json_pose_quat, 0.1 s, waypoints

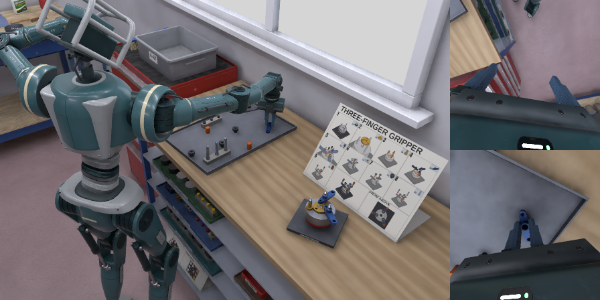R 602 -442 30, 0 1 -100, 9 -100 -1, 17. L 331 249 287, 0 0 -100, -42 91 0, 110. Base. Camera -896 -809 1023, 75 29 -60, 36 -93 -1
{"right": {"position": [0.602, -0.442, 0.030], "rotation": [0.005, -0.999, -0.044, 0.000], "gripper": 0.017}, "left": {"position": [0.331, 0.249, 0.287], "rotation": [0.002, -0.216, 0.976, -0.001], "gripper": 0.110}, "base": [0.000, 0.000, 0.000]}

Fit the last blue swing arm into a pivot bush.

{"right": {"position": [0.603, -0.441, 0.036], "rotation": [0.001, -0.999, -0.042, 0.001], "gripper": 0.000}, "left": {"position": [0.331, 0.249, 0.286]}}
